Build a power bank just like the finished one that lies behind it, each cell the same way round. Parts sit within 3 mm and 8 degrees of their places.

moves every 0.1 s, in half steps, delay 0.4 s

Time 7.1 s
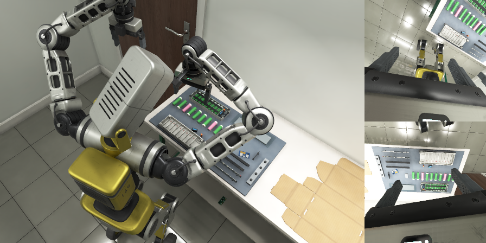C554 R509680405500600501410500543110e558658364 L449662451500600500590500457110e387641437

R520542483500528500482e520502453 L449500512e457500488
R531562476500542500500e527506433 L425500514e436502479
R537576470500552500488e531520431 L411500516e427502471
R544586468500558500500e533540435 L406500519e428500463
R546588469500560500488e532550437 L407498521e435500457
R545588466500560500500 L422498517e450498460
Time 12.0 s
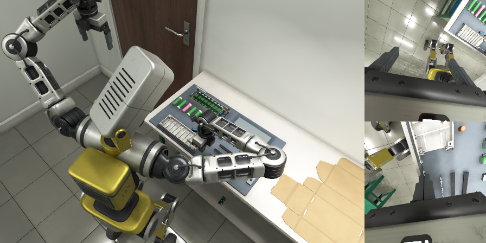C554 R520755397497600494566506575000e571684353 L417662459500600500590500457110e363641424

R431506563498500503500
R452516541
R474526521500500503500
R492520507
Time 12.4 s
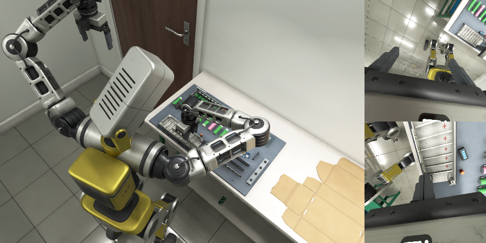C554 R502755413494599491566510575000e560683378 L416662459500600500590500457110e363641424

hold
R500500500
hold
hold
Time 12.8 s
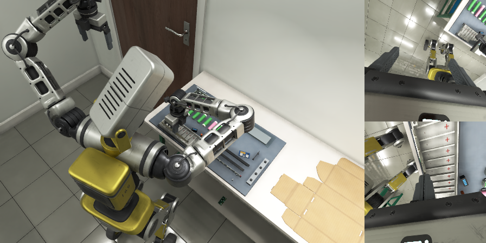C554 R493759420493599490566512574000e555686386 L416662459500600500590500457110e363641424

R502504501
R500508503500502500500
R499512502
R498514499
R498510496
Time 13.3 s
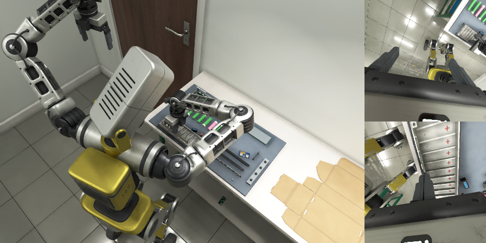C554 R493759420493599490565512575000e555686386 L416662459500600500590500457110e363641424

R495508496
R497508498e498498503
R501510498e499498502
hold
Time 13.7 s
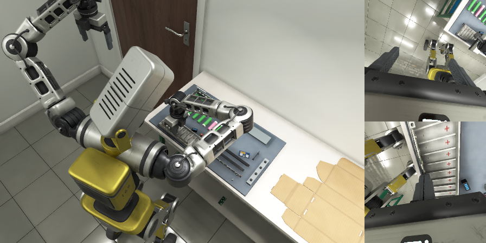C554 R493762420492599490566512574000e555688386 L416662459500600500590500457110e363642424

R500502500
hold
hold
R500500500500500500514
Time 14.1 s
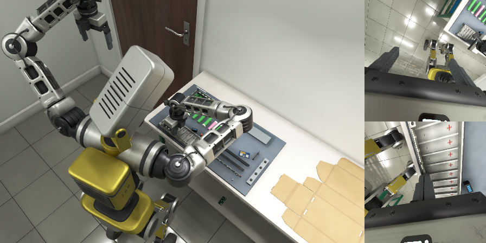C554 R492764420493599490566512574000e554687387 L416662459500600500590500457110e362641425

R500500500500500500507
hold
hold
R498500499506500495512
R494500495515500486500
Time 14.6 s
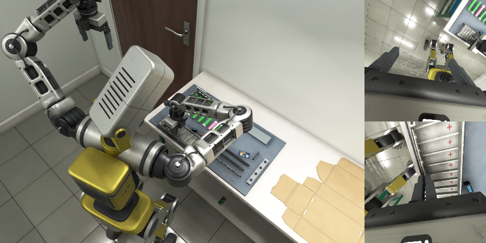C554 R492764420492599490566512574007e554688387 L416662459500600500590500457110e362641425

R490502493516500485500
R494504495
R498504496
R496502495
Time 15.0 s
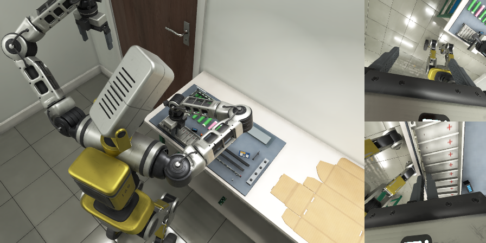C554 R492764420497600495566505575016e553686388 L417662459500600500590500457110e362641425

R496502495
R497504498
R498506499
R498508499
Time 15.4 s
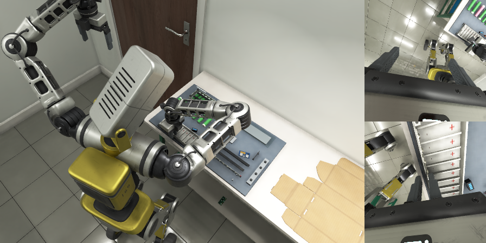C554 R491764418501600499567500575016e552685389 L417662459500600500590500457110e362641425

hold
hold
hold
R498496499
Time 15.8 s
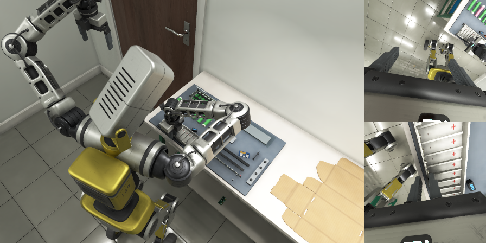C554 R490765418501600499567500575017e552686389 L417662459500600500590500457110e362641425

R500492500
R500492497
R498496496
R497502498
R497506498
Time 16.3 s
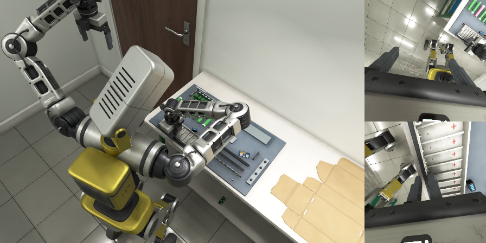C554 R490765419501600499567500575017e552686389 L417662459500600500590500457110e362641425

R497508498
R500508497
hold
hold
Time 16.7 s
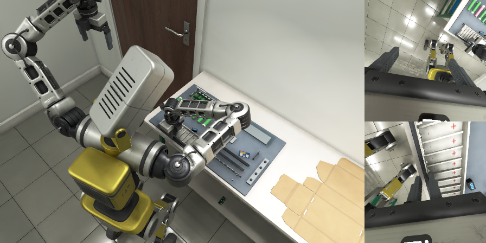C554 R490764418501600499567500575017e552686389 L417662459500600500590500457110e362641425

R500502500
R503494502
R510476497
R520460490
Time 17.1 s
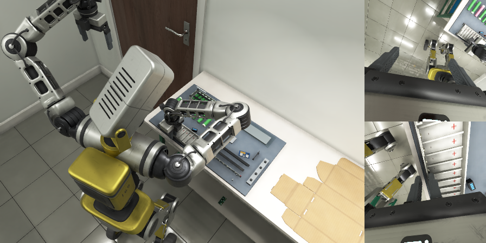C554 R490765418501600500567500575017e552686389 L416662459500600500590500457110e362641425

R547468470
R575486453500500500503e557486420
R588496446e560490403
R591498445500500500496
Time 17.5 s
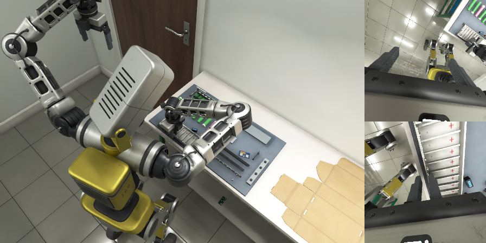C554 R492760417501600499567500575016e554683386 L416662459500600500590500457110e362641425

R592500444
R595500443
R596500442
R594502441
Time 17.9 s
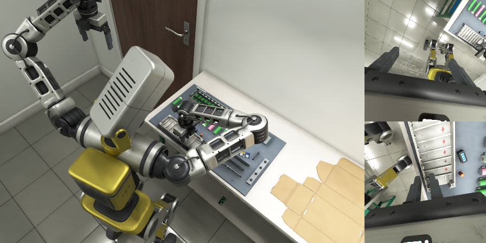C554 R510758406500600500567500575016e566682366 L416662459500600500590500457110e363641425

R596502442
R595502443498500499503
R587508450
R576514459498500499495
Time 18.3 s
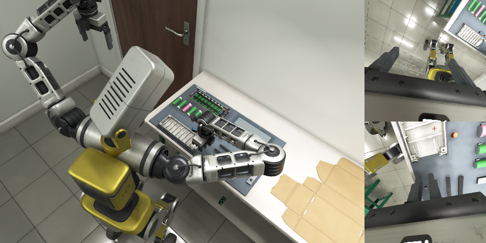C554 R530758394500600500567500575015e573687337 L416662459500600500590500457110e363641425

R549522474
R524526488
R510518497
R503508500
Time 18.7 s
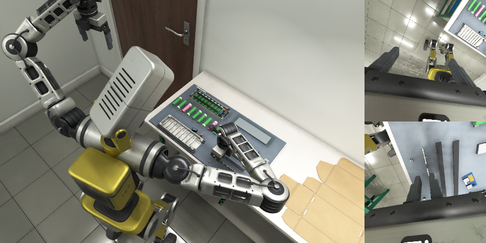C554 R549760383500600499566500575014e569694314 L416662458500600500590500457110e363641425

hold
hold
R499506502
R499512502
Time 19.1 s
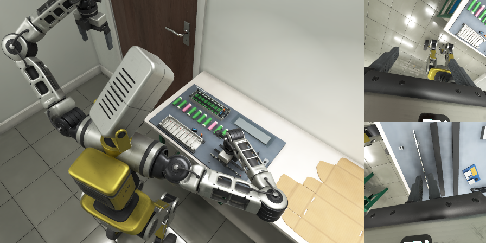C554 R552763381500600499566501575014e569695312 L416662459500600500590500457110e363641425

R499512502
R500508500
R500506500
hold
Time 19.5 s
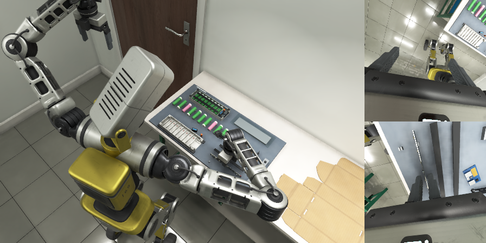C554 R552765381500600499566500575014e569695313 L416662459500600500590500457110e363641424

hold
R500498500500500500486
hold
hold
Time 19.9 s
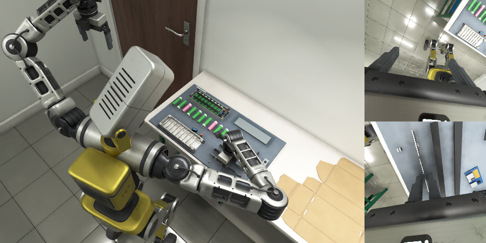C554 R552766381500600499567501575014e569695313 L416662459500600500590500457110e363641425

R500502500
hold
hold
R499476502
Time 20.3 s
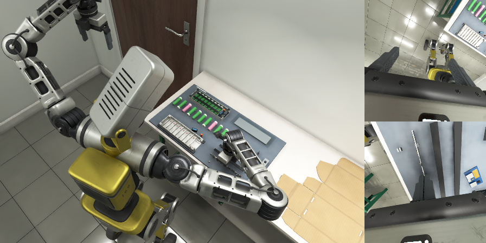C554 R552766381501600499566500575000e569695313 L416662459500600500590500457110e363641425

R492454507
R471450528504500498500
R447460555e518464573
R432478571502500497500e521452608
R429492579504500495500e513452622
R424500578505500496500
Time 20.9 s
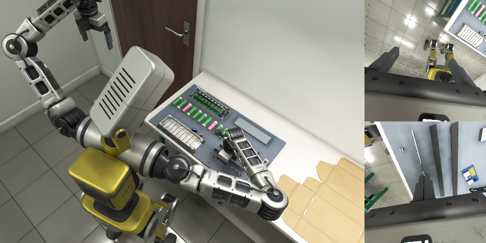C554 R550760382501600499567500575000e570693315 L416662458500600500590500457110e363641425

R424500578
R423500577504500498500
R424498578505500496500
R426500579507500498500
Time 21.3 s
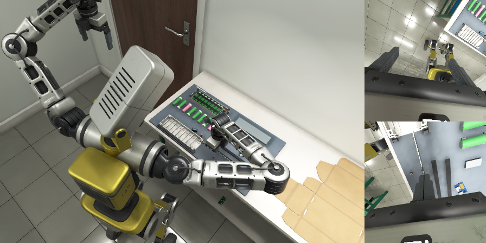C554 R536755398504600502566496575000e572684341 L416662459500600500590500457110e363641425

R429500579507500498500e451490603
R431502576e445490594
R436506569504500498500
R455518547
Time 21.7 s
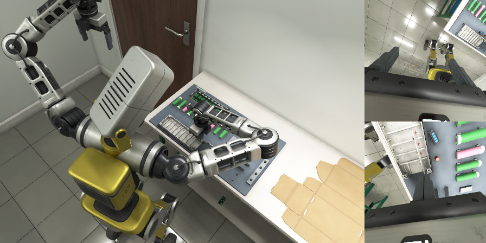C554 R520755415507600505566492574000e566681367 L416662459500600500590500457110e363641424

R476524525
R492518511503500500500
hold
hold
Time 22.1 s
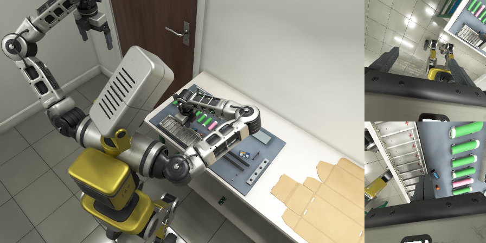C554 R505756431508599508566489574000e555680385 L416662459500600500590500457110e363641424

R501500498
hold
hold
R500504500
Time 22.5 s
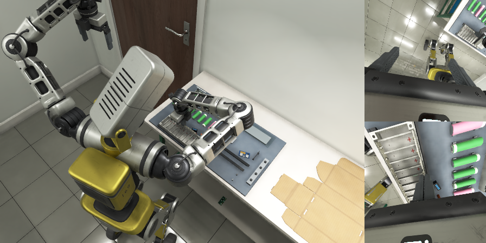C554 R503759433509599509566488574000e554682386 L416662459500600500590500457110e363641424

R499508502
R499510502
R499512502
R500510503500498500500
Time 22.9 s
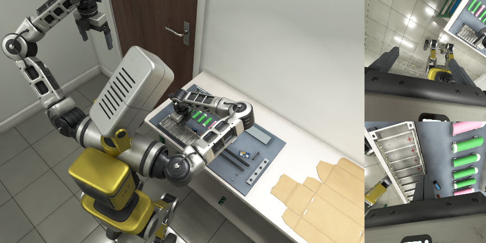C554 R503760433509599509566488574000e554682386 L416662459500600500590500457110e363641425

R502508504
R500508503500500500500
R500510500
R500506500
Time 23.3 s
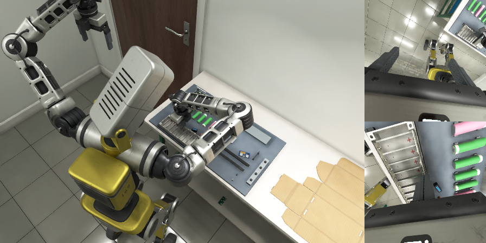C554 R503762433509599509566488574000e553683387 L416662459500600500590500457110e363641424

hold
hold
R500502500500500500514
R500502500500500500507
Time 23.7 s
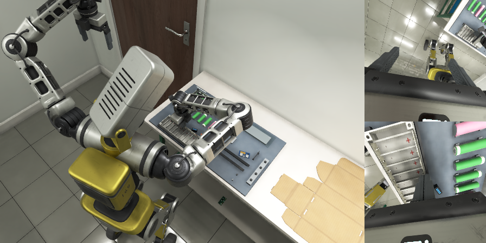C554 R503764433509599509566488574000e553684387 L416662459500600500590500457110e363641425

hold
hold
R500500500494500505511
R503498502485500514500
R505498506484500515500
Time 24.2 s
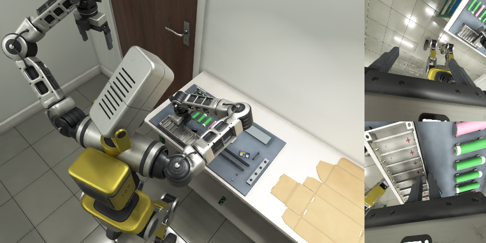C554 R504764434509599509566487574005e553684388 L416662459500600500590500457110e363641425

R506502505
R505504504
R505502506500500500500
R505502506
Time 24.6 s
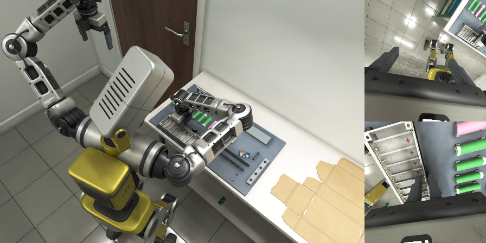C554 R504764434503600502566497575016e554686387 L416662459500600500590500457110e363641425

R503504502
R500508500
R500508500
R500508500
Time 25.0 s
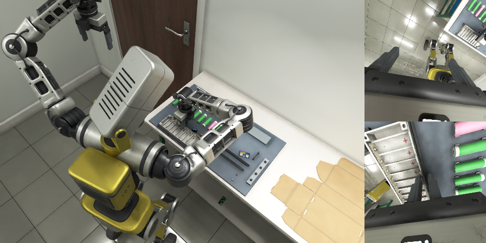C554 R505764435500600500566500575016e554687387 L416662459500600500590500457110e363641424

hold
hold
R500502497
R499494494500500500504
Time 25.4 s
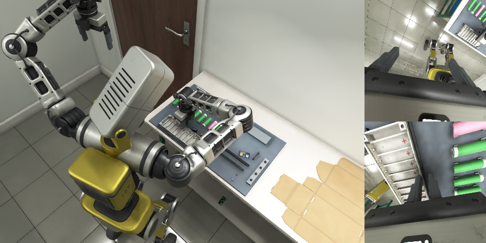C554 R505765435500600500566500575016e554687387 L416662458500600500590500457110e363641425

R503476492500502500500
R512462491500508500500
R541466478500520500500
R569480464500532500507
R587492457500538500500e546486425
R591498455498540499505e543494422
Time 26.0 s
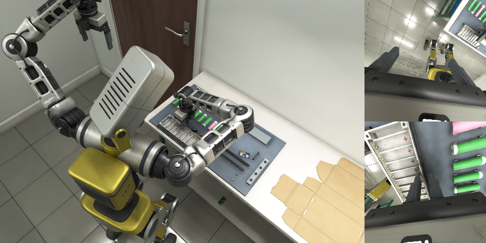C554 R506760434500600500568500573020e556685385 L416662459500600500590500457110e363641425

R590498457498542499500e539504422
R588498456500542500505e533504420
R588498456500542500500
R589500454500542500505
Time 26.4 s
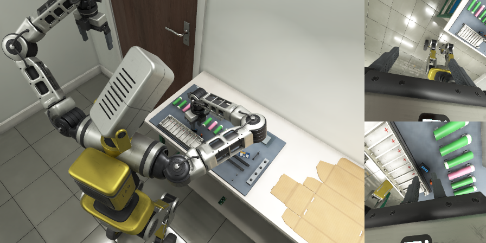C554 R523757425500600500585500553032e565682369 L416662459500600500590500457110e363641425

R589502454500542500500
R589502454498540499505
R588500456498540499500
R588500456500542500504
